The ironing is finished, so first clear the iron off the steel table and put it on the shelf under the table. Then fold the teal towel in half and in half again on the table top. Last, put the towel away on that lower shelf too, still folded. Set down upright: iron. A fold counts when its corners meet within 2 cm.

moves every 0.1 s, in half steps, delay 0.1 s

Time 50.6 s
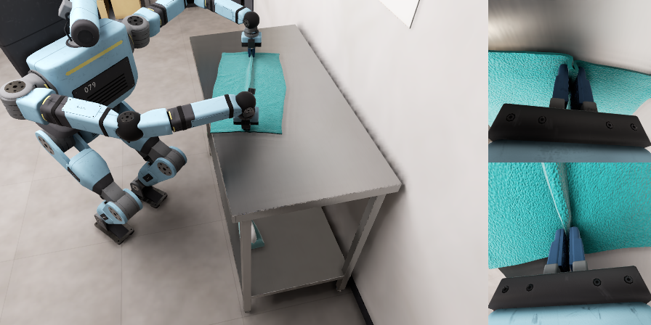C547 R501744521503593536600499495005e404704478 L509746658501600502600499495008e430693719

R519462493498506490500 L548464489499508498500
R521446492499506487500 L555448485500508496500
R522438490499508487500 L564440481499508494500
R525436488498510486500 L571436477499510494500
R528436489497510484500 L573436477499510494500
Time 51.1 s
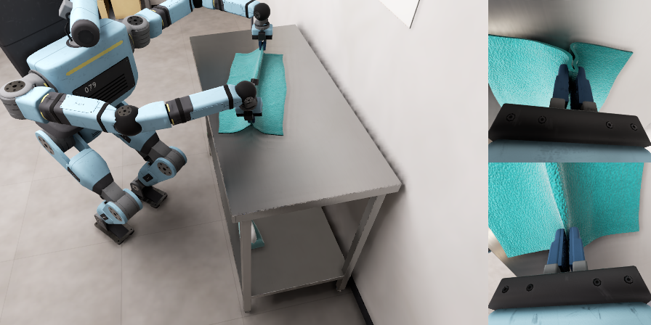C547 R506733519513593534599490489005e404697477 L522735654504600501599496489008e440696713

R530436488499510483500 L575436476499510494500
R532438489499510483500 L577440477501510493500
R534444488497510484500 L583444474501512493500
R534450488496510482500e499482512 L585452473498512492500e559488437
R529458486497512479500e497480495 L587458474498512490500e555482439
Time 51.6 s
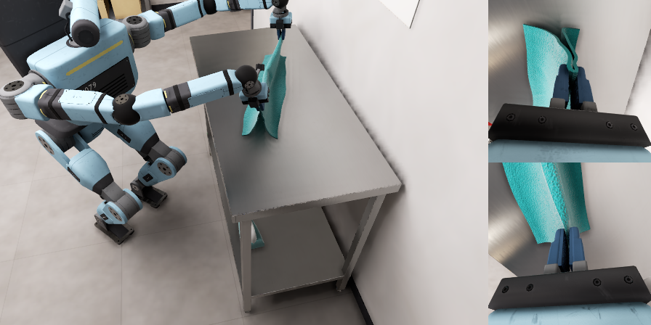C547 R516714516532590529594474480005e405688480 L546716647510599500597490477008e457698698

R528462485499514478500 L589462473499512489500
R530464484499512478500 L589466473500512491500
R532468487497510479500 L587472474500512491500
R530474488496512482500 L581478475500512491500
R524480491498510486500 L566480480498508492500
